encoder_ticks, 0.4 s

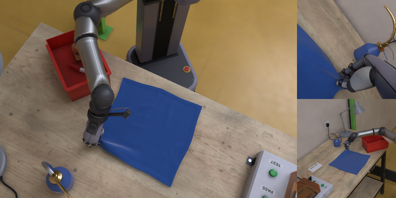R joints 88 76 89 75 -118 -62 51, 536 -516 34, 0 0 -100, 72 -69 0, 3, tips 12 27 106, 19 42 106, 3 42 106, -11 40 102. Torso joints 755. Camera 824 -495 1054, -34 18 -92, 33 94 6
3055,2913,3059,2905,711,1348,2624,3,12,27,106,19,42,106,3,42,106,-11,40,102,755

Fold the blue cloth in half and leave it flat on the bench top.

3111,2986,3076,3058,695,1246,2662,0,15,55,94,16,27,99,4,35,102,-10,39,102,755
